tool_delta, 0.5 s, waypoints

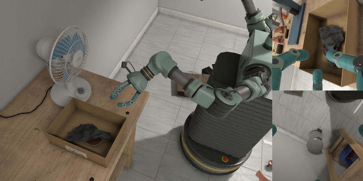R 343 586 1257, 0 100 0, -38 0 -93, 142, tips 0 -82 147, 71 41 147, -71 41 147. L -38 744 596, -74 53 -41, -22 39 90, 35, tips 0 25 147, 22 -13 147, -23 -13 147. Camera 939, 4 75 65, 100 -6 0

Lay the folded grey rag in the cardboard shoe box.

done
